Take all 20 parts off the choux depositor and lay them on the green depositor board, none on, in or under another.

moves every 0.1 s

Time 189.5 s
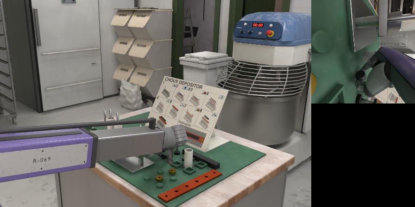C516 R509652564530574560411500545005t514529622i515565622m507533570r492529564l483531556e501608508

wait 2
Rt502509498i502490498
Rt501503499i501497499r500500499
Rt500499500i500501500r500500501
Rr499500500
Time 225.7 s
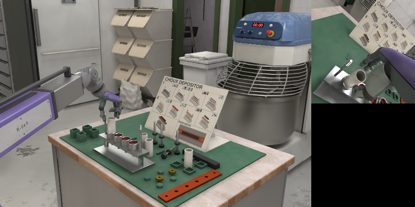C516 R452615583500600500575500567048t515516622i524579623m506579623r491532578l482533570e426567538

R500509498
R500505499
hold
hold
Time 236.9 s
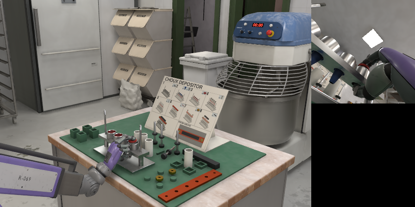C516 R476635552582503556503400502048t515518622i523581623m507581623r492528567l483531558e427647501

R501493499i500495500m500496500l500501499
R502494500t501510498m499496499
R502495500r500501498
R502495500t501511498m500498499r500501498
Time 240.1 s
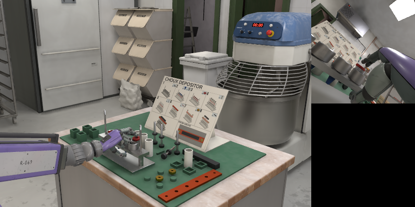C516 R473632550570558541548419533075t515502622i523592622m506593623r491531579l482532570e418618496

R504490503487503514500
R503493502491502509500
hold
hold
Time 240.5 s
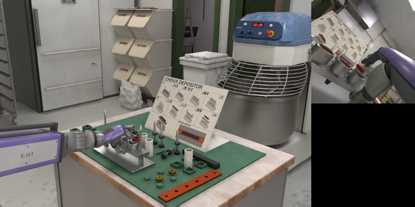C516 R474630551564569533557428539075t515502622i523592622m506593623r491531579l482532570e418608498

R501499499
hold
R502497499497501503500t500502500i500499500m500499500
R503494500492502509500t500507500i500497501m500497500r500500498l501500500
R504491502488502513500t500502500i500499500m500499500r500500499l500500501
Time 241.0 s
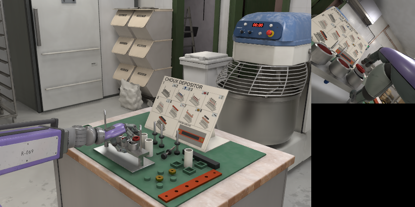C516 R474629551560576527563435543070t515506622i523590623m506591623r491531578l482532570e419605499

R505489504487501515500t500502500i500497501m500496500
R506489504487501516500t500503500i500495501m500498500r500500499l500501500
R508491504488500517500t500499500i500499500m500499500r500501500l500501501
R509493504488500517500t500502500i501498500m500497500r500501500
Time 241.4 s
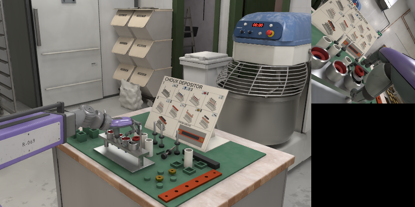C516 R476626553541590512575459551067t515507622i523587623m506589623r491532578l481533570e425591505

R509495505488500517500t500503500m500495500r500499500
R508497505488500517500i500497500m500495500r500499500l501500500
R509500505489500517500t500503500i500496500m500495500
R510503503489499517500t500503500i500496500m500495500
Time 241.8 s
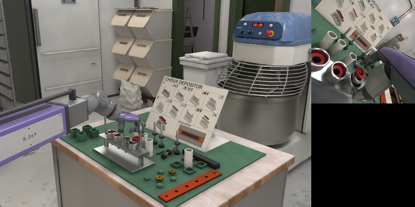C516 R479626555520598497582485555058t515510622i524583623m506583623r491531579l483532570e435581514

R508505502489499516500i500496500
R504506501490500514500t500503500i500496500m500496500r500500499
R502505501492500511500t500503500i500496500
R502503500495500508500t500503500
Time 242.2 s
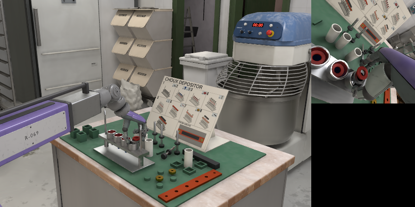C516 R480629555502599485582506556049t515514622i524579623m506578623r491531579l482532570e445577521

R503501501497500506500i500501500
R503500501498500504500t500505499i500498500m500496499r500500498
Rt500508499i499496500m500494499r500499496l500499498
R500500499499500501500t500509498i499494499m500494499l501499496
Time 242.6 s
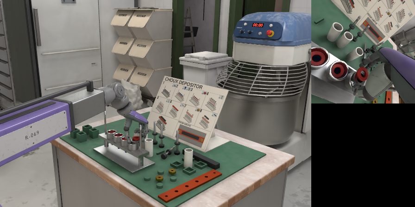C516 R480629555498598483582512556043t515517622i523576623m506574622r491531577l482532568e448576524

R500500498499500501500t500506499i500497500m500497500r500499496
R500499498r500499496l501500497
R500499498499500501500r500499496l501500498
R499499498r500499496l501500498
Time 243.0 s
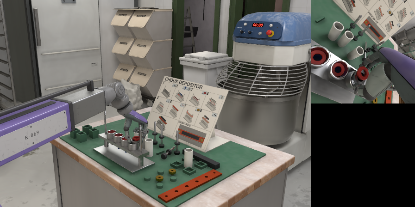C516 R480629555496598481582514556038t515520621i524574623m506572622r492530573l483531564e448576524

R498499497r500500497
R498499497
R498499497500500501500t501507499i500495499m500495499l500500501
R498499497t501507499i500494499r500500498l500500501
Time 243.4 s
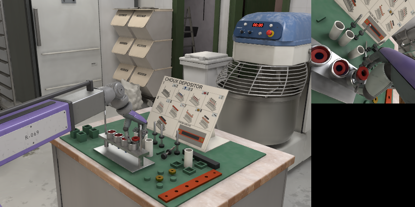C516 R479629555496598481582515556034t515523621i524573623m506571622r492530571l483531563e448576524

Rt500504500i500496500
Rt500505500i500497500m500497500
Rt500506499i499496500m500496500l501500500
R500498498t500508498i499494499m500494499r500500498
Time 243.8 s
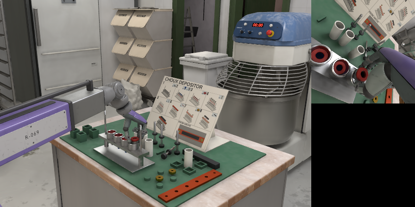C516 R479629554495598481581515556029t515525621i524570623m506569622r492530571l483531563e448576523

R500496498t501510497i499493499m500493498r500500497l501500499
R499492498t501511497i499492499m500492498r500500497l501500499
R499489498t501512497m500492498r500500496l501500498
R499486498t501511498r500499496l501500498
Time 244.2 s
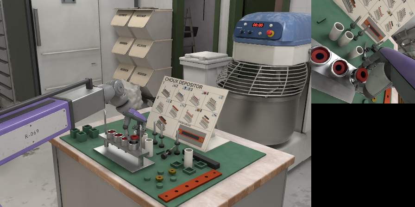C516 R478626554495598481581515556027t515526621i523568623m507567623r492529568l483531561e448574523

R499482498i500494499r500499496l501500497
R499479497r499500496
R498480497t501512497m499494498
R499485497
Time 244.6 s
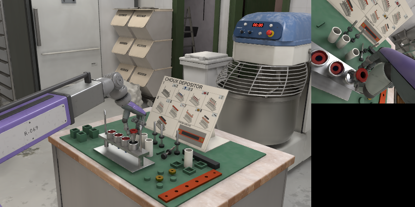C516 R478619554495598481582515556027t515525622i524568623m506567623r492529565l483531558e447568523

hold
R500497499
hold
hold
R492498501501499500500
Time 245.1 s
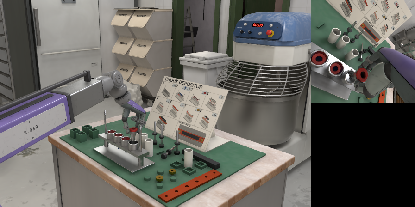C516 R478618554495598481581515556027t515525622i524568623m506567623r492529565l483531558e447567523

R483497503503498500500
R469496507505497500500
R459495510507496501500
R451495514508495501500
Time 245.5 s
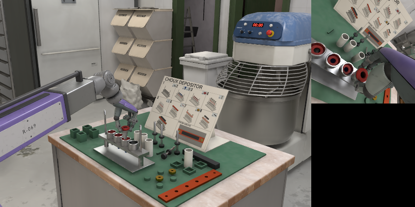C516 R467617557496599486579512560027t515525622i524568623m506567623r492529565l483531558e438566522

R449495516508494501500t501513496i499494499m500493498r500500498l500500499
R449496521506495501500t501512497m500494498
R452497526505496501500t501514496m500493498
R455499533t501515495i498492498m500492497
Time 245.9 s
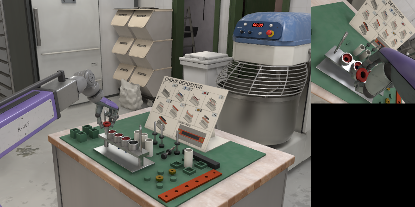C516 R447616566496600494575507566027t515526622i524568623m506567623r492529564l482531556e423567524

R458500537502498501500t501517495i498491498m500491497
R460501539l501500501
R461502539501499500500
R462504540500498500500
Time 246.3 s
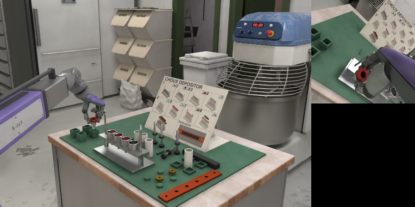C516 R431617582496600496574506567027t515526622i523568623m506567623r492529564l483531557e410567538

R464507542
R468511544500497501500
R471513545499497502500
R475515543499497502500
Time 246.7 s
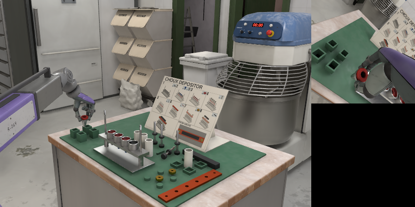C516 R418621600495600494571508570027t515526622i523568623m506567623r492529564l483531557e400570555

R478516539499497502500
R483520529500497502500
R490522519
R495526509500499501500
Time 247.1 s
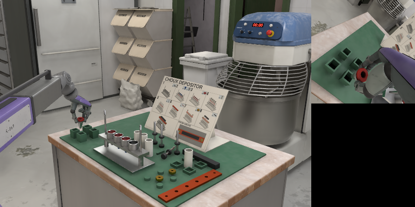C516 R411629613493599492569510572027t515526622i523568623m506567623r492529564l483531557e396577568

R498527503
R500522500
R500517498t501514496i499493499m500492497
R500512498t501512497i499494499
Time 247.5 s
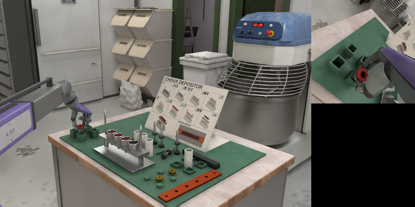C516 R411639614493599492568511572027t515526622i523568623m506567623r492529564l483531557e396585570

R500511499t501511497m500493498
hold
hold
R500499498
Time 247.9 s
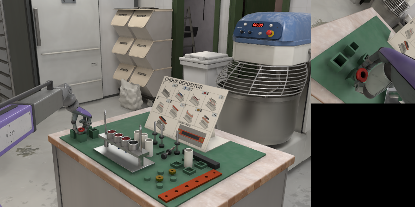C516 R411642614493599492568511572027t515526622i523568623m506567623r492529564l483531557e396588570

hold
hold
Rt501506499i500497500m500496499
Rt500499500i500499500m500499500r500500499l500500499
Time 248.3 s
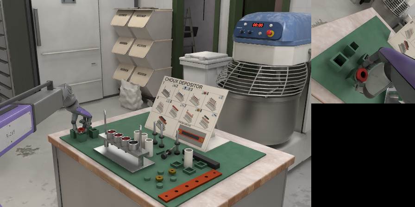C516 R411642614493599492568511572027t515526622i523569623m506567623r492529564l483531557e396588569

Ri500501500m500501500r500500499l501500500
Rt500499500r500500501l500500501
Rt500499500i500501500m500501500r500500501l500500501
hold
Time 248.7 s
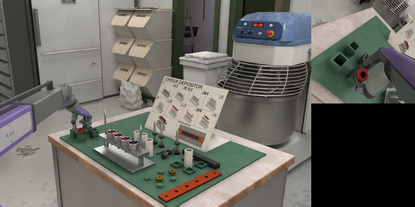C516 R411642614493599492568511572031t515524622i524571623m506569623r492529564l482531557e396588569

Rt500496500i499505500m500505500
Ri500504499m500506499r500500503l500501504
Rt500498500r499501510l500501506
Ri500501500m500501500l500501510
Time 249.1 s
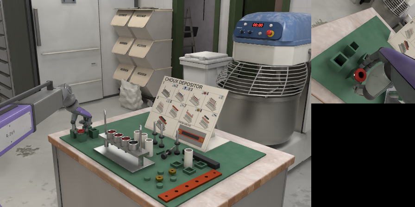C516 R411642614493599492568511572039t515521622i523574623m506575623r492529569l482531560e396588569

Rr499502508l500501507
Rr500502505l500501506
R500498499503500498500l500500504
R499497497507500494500l500500503
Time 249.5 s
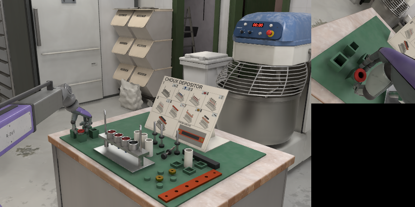C516 R411642614493599492568510572039t515521622i523575623m506575623r492531577l482532568e396588569

R499497496508500493500t500503500i500495500m500496500l500500502
R499498497t500504500i500494500m500494500
Rt500504500i500493500m500494500
Rt500504500i500495500m500495500
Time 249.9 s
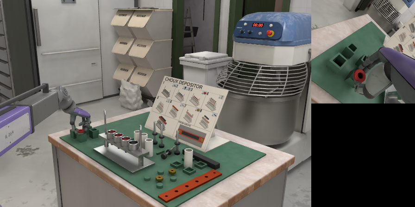C516 R411641613500600500569500573030t515524622i523570623m506569623r492531578l482532570e393589565

Rt500504500i500498500
Rt500503499i500496499m500498499
Rt501507498i500494499m500496498r500499496l501500497
Rt501509498i499493499m500495498l502499496
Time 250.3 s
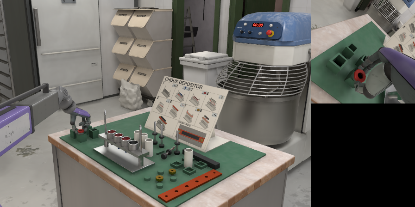C516 R411641613500600500569500573027t515525622i524568623m506567623r492531576l482532568e393589565

Rt501510498i499493499m500495499r500499496
Rm500495499r500499496l502499496
Rr500499496l501499496
Rm500495498r500499496l501499496
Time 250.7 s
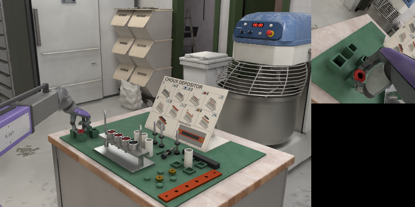C516 R411641613500600500569500573027t515526622i524568623m506567623r492529571l484530562e393589565

Rr500499496l501500496
Rr500499496
R500497499r500499496l500500498
R500493499i499493499r500499496l500500498
R500489498
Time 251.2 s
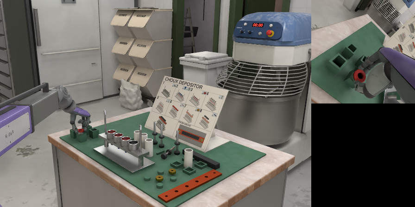C516 R411640613500600500569500573027t515525622i524567623m506567623r492528567l483530558e393589565

R500485498r500500497l500501499
R501487499
R501492499
Rt501510497m500496499r499501498l501500500
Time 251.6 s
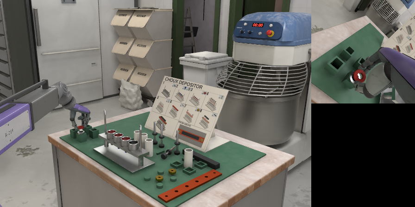C516 R411637613500600500569500573027t515525622i524567623m506567623r492528565l483531557e393585565

hold
hold
R508498502
R519498506
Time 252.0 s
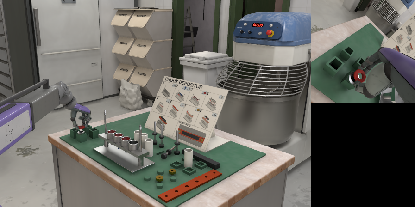C516 R413636614500600500569500573027t515525622i524567623m506567623r492529565l483531557e394585565

R533497512
R544497516
R552497518
R553497518
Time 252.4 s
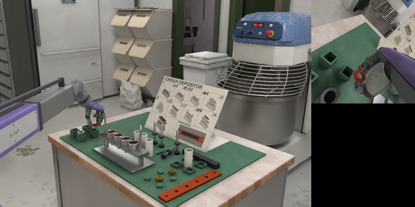C516 R430636620499600500569501573027t515525622i524567623m506567623r492529565l483531557e408585572

R546500515
R537506512
R525517506
R515526502
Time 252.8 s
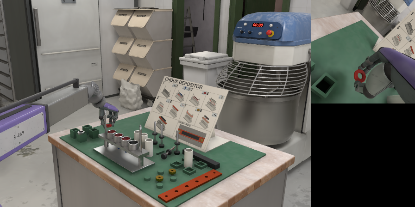C516 R443641625499600500569501573027t515525622i524567623m506567623r492529565l483531557e421587577

R507530498
R502527498
R500522498
R500516498
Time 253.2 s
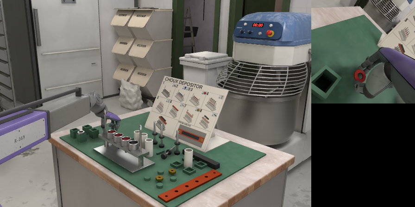C516 R445650625500600500569500573027t515525622i524567623m506567623r492529565l483531557e423597577

R500509498
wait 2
Rt501505499i500497499m500498499r500500499l500501500
Rt500500501i500499500m499500500r500500499l499500500
Rt500499500i500501500m500501500r499500500l500499500
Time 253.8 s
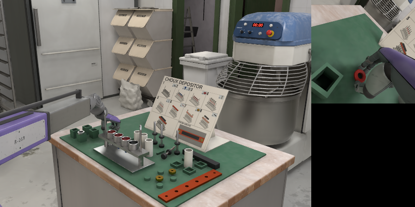C516 R445653624500600500569500573027t515525622i524568623m506567623r492529565l483531556e423599577

Rr500500501l501500500
Rt500498500i500501500m501501500r500500501l501500500
Rt500498500m500502500r501500500
Rt500494500i499504500m500505500r500500499
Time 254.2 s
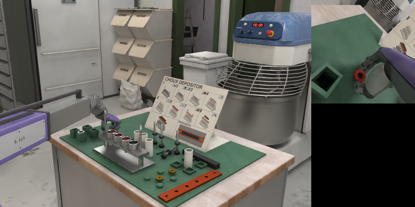C516 R445653624500600500569500572029t515524622i524570623m506568623r492529565l483531556e423599577

Rt500493500m500506500
Rt500493500m500506500
Ri500501500
Rt500496501m500503501
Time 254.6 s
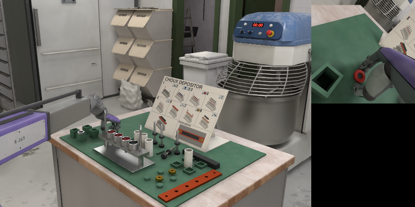C516 R445653624500600500569500573040t515519621i523573623m506573622r492529565l483531556e423599577

hold
R500494499t500501501m500501501r499503513l499502515
R500487499t500503500i500499499m500499500l499502514
R499476498t500504500i500500499m500499500r499502508
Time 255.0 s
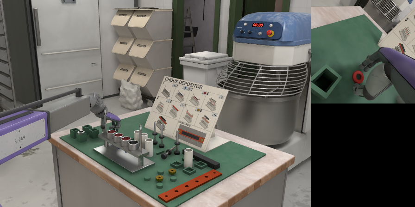C516 R445650625500600500569500573039t515519622i523573623m506574623r491531577l482532568e423598577

R497467495r500501502l500501503
R492465489501501499500t500498500i501505500m500504500l500500502
R485469482502502498500t500493500i500508500m500507500
R477475473502502497500t500490500i500510500m500510500
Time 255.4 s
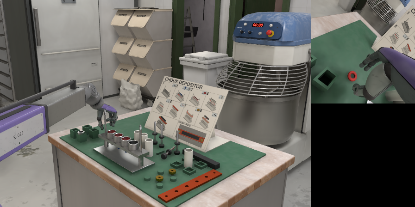C516 R440638620501600502570498571047t515517622i524579623m506579623r491532578l481532571e419588573

R470478465503503496500t500489500i500511500m500511500
R465480460504503496500t500489500i500511500m500511500
R463481458504503496500t500491500i500509500m500509500
R467482458503503497500
